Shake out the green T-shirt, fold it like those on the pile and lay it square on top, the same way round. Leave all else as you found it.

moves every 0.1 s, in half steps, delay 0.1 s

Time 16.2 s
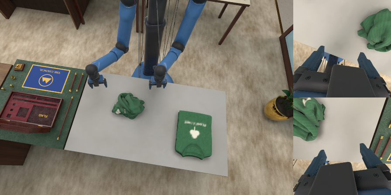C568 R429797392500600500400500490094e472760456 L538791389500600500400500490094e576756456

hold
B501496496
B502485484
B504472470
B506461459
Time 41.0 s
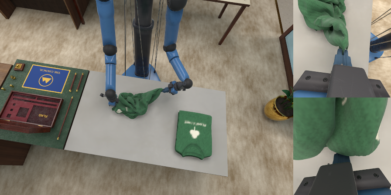C568 R452849375500600500486500401002e452755446 L554817394437577509515500599003e562764463

hold
R499506503
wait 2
R499494503499502498500 L500496500501496502540
R497482502500502496500 L502492499499492503540
R496466500499502494500 L504488500499486503540
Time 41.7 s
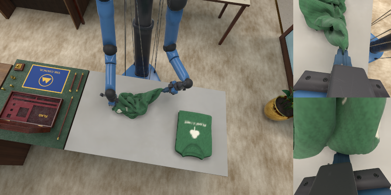C568 R452847375501600500485500401002e451756448 L554817394436576507512500599010e562764463

R495450503498502492500 L507484501500482504540
R495440503500502491500 L507480501501480506540
R495434503499502489500 L506476499499478507540
R496432500499502489500 L505476497499476505527
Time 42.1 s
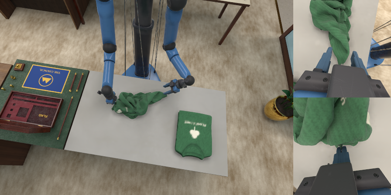C568 R451834375508600498483499401002e450758454 L555812394432574497496500600068e560765467

R498432501500504488500 L503476498500476504500
R503428498497508486500 L499472498499480507500
R506428499495512482500 L500472500498486508500
R507426501493514479500 L498470501498488508500
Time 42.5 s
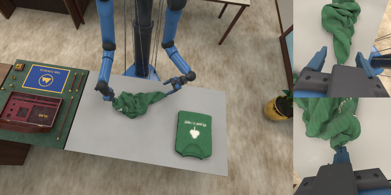C568 R451819375518598495477499403002e448760458 L556806393430570486481501598080e558765472

R508424498490516478500 L496468500498488508500
R512424498490516478500 L497468499498490508500
R512422498492518477500 L496466500498490508500
R514420497492518477500 L494464501496490509500
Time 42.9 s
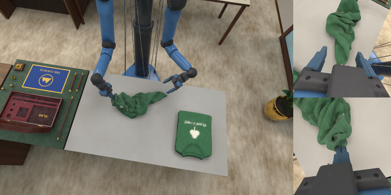C568 R454801375533593484465496407002e447761462 L555799393428566479472501596080e557765474

R514418497490516478500 L496464500496490509500
R515418498490516478500 L496464500498490508500
R517418497490516478500 L494462501499490510500
R516416496490516478500 L493462499497490511500
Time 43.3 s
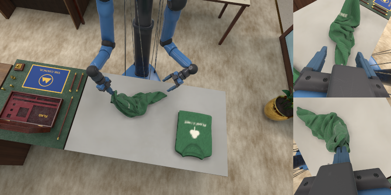C568 R457783374544585472452496412002e446761464 L554791393425560472465501594080e555765477

R516416496492518477500 L493460499496490509500
R516416496492518477500 L493460499498490508500
R516414496490516478500 L493460499498490508500
R515414494488514479500 L493460499498492508500
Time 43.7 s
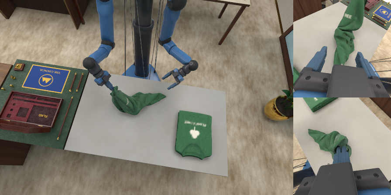C568 R460764373553575460441499420002e445761463 L552782393424555464457500590080e553764480

R515416494487512482500 L493458499497494506500
R515416494486508483500 L493458499497496506500
R515414494485506486500 L491458500497498506500
R515412494485506486500 L491458500497498506500
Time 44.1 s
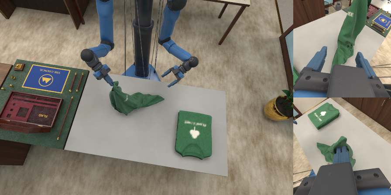C568 R464745372559563449435499424002e444760460 L551773393423550460454500589080e552764480

R517412493485506486500 L489458501497500506500
R516414496485508486500 L489456501497500506500
R516412496485508486500 L489454501497498506500
R519412496485506486500 L488454500497498506500
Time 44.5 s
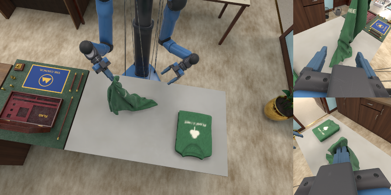C568 R467725371561550439431498428002e443758455 L548763393421545458453500588080e553764480

R519410494485506486500 L487454501497500506500
R519410494485506486500 L487452501497500506500
R518410495485506486500 L487452501497498506500
R519410496485506486500 L487452501497498506500
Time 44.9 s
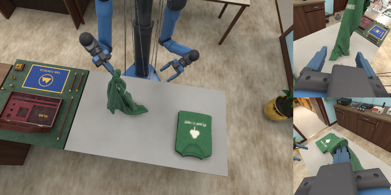C568 R471705369563536431427498432002e442755447 L545752393420541457452500588080e554764479

R520410495485506486500 L487452501497498506500
R520408495485508486500 L485450502497500506500
R520408495485508486500 L484450500497500506500
R520408495485506486500 L486450499495498507500
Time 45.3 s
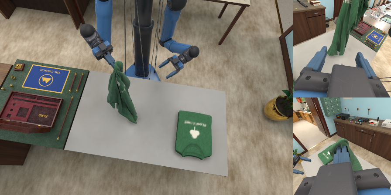C568 R475688368563524426424498435002e443750439 L542743394419537455452500588080e555765477

R520408495485506486500 L486450499
R520414498485506486500 L484450500496500505500
R517424497486506487500 L487456501497500506500
R512442498491504492500 L489468501
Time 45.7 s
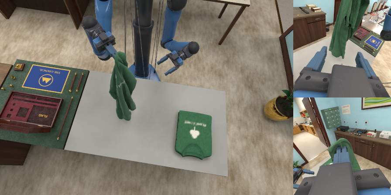C568 R480667367561507421421500439002e446741426 L539731393417532453451500587080e558765473

R509460500494504494500 L494478501499500503500
R504480500 L497488502
R500492500 L498496501498500501500
hold
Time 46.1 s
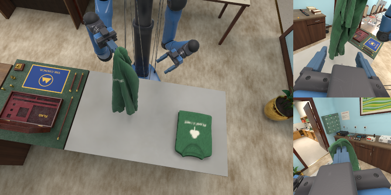C568 R482661367559504420420501441002e447738423 L538728393417531453451500587080e558765472

hold
hold
hold
hold
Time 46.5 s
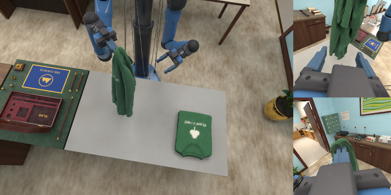C568 R481661367559504420420501441002e447738423 L537728393417530453451500587080e558765472

hold
hold
hold
hold
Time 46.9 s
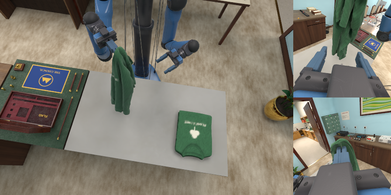C568 R481661367559504420420501441002e447738423 L538728393417530453451500587080e558765472

hold
hold
hold
hold
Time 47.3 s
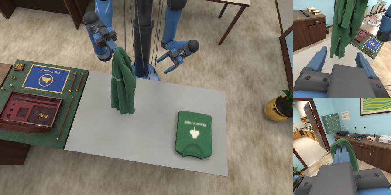C568 R481661367559504420420501441002e447738423 L538728393417530453451500587080e558765472

hold
hold
hold
hold
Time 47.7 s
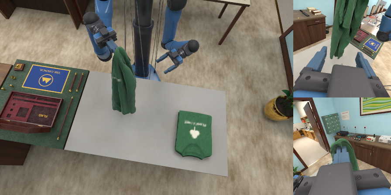C568 R481661367559504420420501441002e447738423 L537728393417530453451500587080e558765472

hold
hold
hold
hold
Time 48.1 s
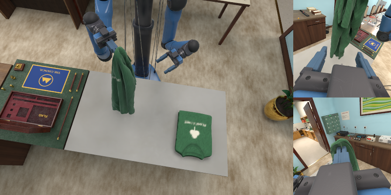C568 R481661367559504420420501441002e447738423 L538728393417530453451500587080e558765472

hold
hold
hold
hold
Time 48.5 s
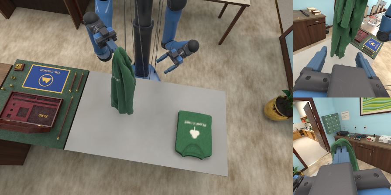C568 R481661367559504420420501441002e447738423 L538728393417530453451500587080e558765472

hold
hold
hold
hold
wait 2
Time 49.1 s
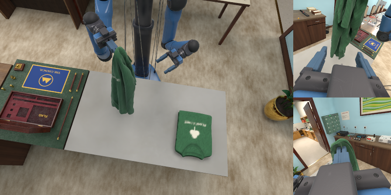C568 R481661367559504420420501441002e447738423 L538728393417530453451500587080e558765472

hold
hold
hold
hold
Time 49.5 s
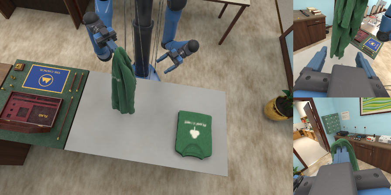C568 R481661367559504420420501441002e447738423 L538728393417530453451500587080e558765472

hold
hold
hold
hold
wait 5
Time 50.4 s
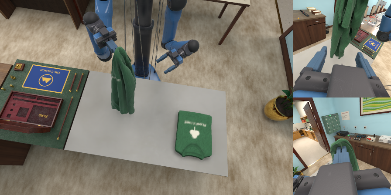C568 R481661367559504420420501441002e447738423 L538728393417530453451500587080e558765472

hold
hold
hold
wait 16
R498500492497504499500 L495500496500498500500
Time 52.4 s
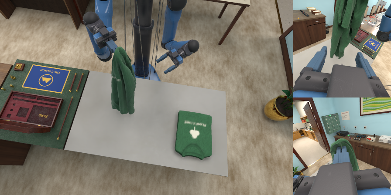C568 R481661367559504420420501441002e447738423 L538728393417530453451500587080e558765472

R494500481497506499500 L490500490500496500500
R490500466500510500500 L481502483498496501500
R486500455500516500500 L476504474498494501500
R484500447500518500500 L473506472499492503500
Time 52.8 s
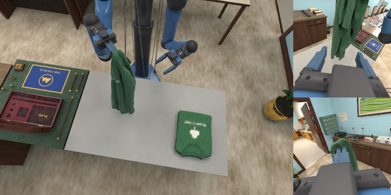C568 R480661363556503417417500444002e448738423 L535728391418530451449500586080e558765473

R483500445500520500500 L470506471499492503500
R482500448498520501500 L468504472498492501500
R482500453498520501500 L467504475498492501500
R482498457500522500500 L467504478498492501500
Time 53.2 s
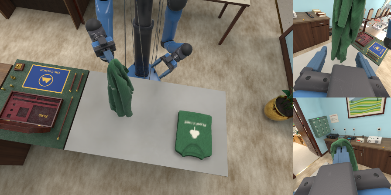C568 R476662350544503410410500456002e451737422 L528729384421528446444500583080e557765474

R483498459499522498500 L467504478499490503500
R484500463497520499500 L467504478499490503500
R485500469498520501500 L466504480498492501500
R485500474500520500500 L467502482498492501500
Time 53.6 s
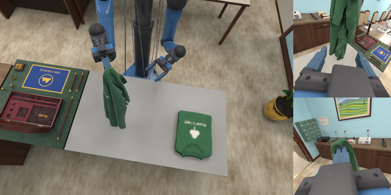C568 R472662340527503404404500473002e455736421 L520731378425527440438500578080e558765476

R485500478500520500500 L466500485499492503500
R488500484500520500500 L465500488499492503500
R489500488500520500500 L466502489497492502500
R489500488500520500500 L466502489497492502500
